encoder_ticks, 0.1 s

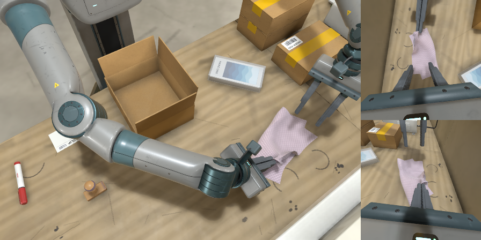R joints 75 9 -75 47 113 -57 -61, 799 101 62, 8 76 -64, 99 -11 0, 2. L joints 99 37 -105 66 -66 72 -49, 768 263 125, 8 -30 -95, -96 -27 0, 53. Torso joints 664. Camera 885 -258 809, -40 27 -88, 57 82 -1
2896,2147,1191,2583,3329,1397,1356,2,3170,2463,854,2803,1292,2862,1490,53,664

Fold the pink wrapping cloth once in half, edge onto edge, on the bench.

2903,2149,1171,2584,3348,1406,1353,0,3208,2433,782,2816,1247,2905,1541,58,665
